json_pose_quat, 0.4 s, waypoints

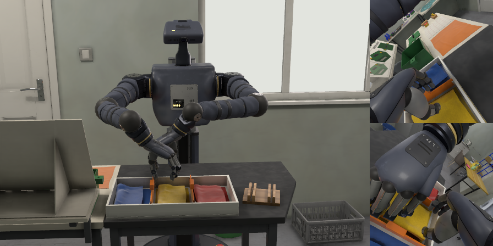R 662 -96 123, 0 0 -100, 1 100 0, 40, tips 15 19 125, 21 74 125, 4 74 126, -13 75 121, -28 76 109. L 550 -95 123, 0 0 -100, 1 100 0, 36, tips 15 -21 124, 21 -72 125, 4 -72 125, -13 -73 121, -28 -74 109. Base. Camera 2064 -86 661, -97 4 -25, 5 100 -1
{"right": {"position": [0.662, -0.096, 0.123], "rotation": [0.001, -0.003, -1.000, -0.002], "gripper": 0.040, "thumb": [0.015, 0.019, 0.125], "index": [0.021, 0.074, 0.125], "middle": [0.004, 0.074, 0.126], "ring": [-0.013, 0.075, 0.121], "little": [-0.028, 0.076, 0.109]}, "left": {"position": [0.550, -0.095, 0.123], "rotation": [0.001, -0.004, -1.000, 0.000], "gripper": 0.036, "thumb": [0.015, -0.021, 0.124], "index": [0.021, -0.072, 0.125], "middle": [0.004, -0.072, 0.125], "ring": [-0.013, -0.073, 0.121], "little": [-0.028, -0.074, 0.109]}, "base": [0.000, 0.000, 0.000]}

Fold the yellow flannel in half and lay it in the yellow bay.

{"right": {"position": [0.661, -0.102, 0.125], "gripper": 0.042, "thumb": [0.015, 0.017, 0.125], "index": [0.021, 0.076, 0.125], "middle": [0.004, 0.076, 0.126], "ring": [-0.013, 0.077, 0.121], "little": [-0.028, 0.078, 0.109]}, "left": {"position": [0.548, -0.091, 0.125], "rotation": [0.001, -0.006, -1.000, 0.001], "gripper": 0.038, "thumb": [0.015, -0.019, 0.125], "index": [0.021, -0.075, 0.125], "middle": [0.004, -0.075, 0.125], "ring": [-0.013, -0.076, 0.121], "little": [-0.027, -0.077, 0.109]}}
